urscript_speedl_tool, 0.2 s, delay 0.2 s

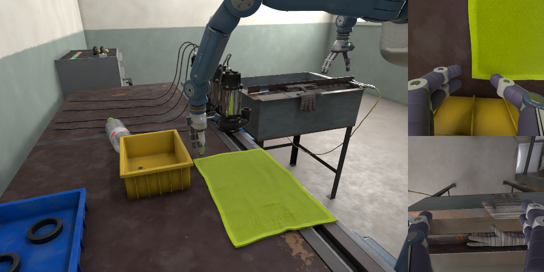R 690 265 1360, 0 100 0, -96 0 -29, 126, tips 0 -75 146, 12 74 147, -12 74 147. L -28 454 862, 0 100 2, 29 2 -96, 42, tips 0 30 146, 12 -29 146, -12 -29 146. Camera 511, -1 42 91, 100 2 0

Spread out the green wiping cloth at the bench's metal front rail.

speedl(in_tool([0.000, 0.000, 0.000, 0.00, 0.00, 0.00]), a=5) # right
rq_move(0) # right
set_thumb([0.000, 0.000, 0.000]) # right
set_index([0.000, 0.000, 0.000]) # right
set_middle([0.000, 0.000, 0.000]) # right
speedl(in_tool([-0.002, -0.006, 0.056, 0.00, 0.00, 0.00]), a=5) # left
rq_move(170) # left
set_thumb([0.000, 0.000, 0.000]) # left
set_index([0.000, 0.000, 0.000]) # left
set_middle([0.000, 0.000, 0.000]) # left
